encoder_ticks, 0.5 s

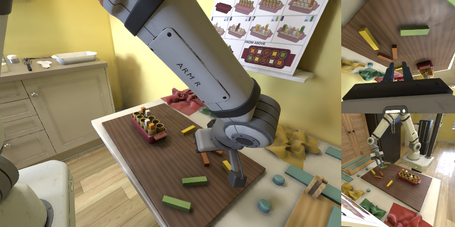R joints 24 24 112 46 57 56, 548 -70 93, 21 57 -79, -94 34 -1, 21. Torso joints 405. Camera 285 -316 404, 43 75 -51, 87 -49 1
2322,2316,3318,2571,2701,2685,21,405

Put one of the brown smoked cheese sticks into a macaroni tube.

2365,2378,3321,2673,2724,2571,21,405
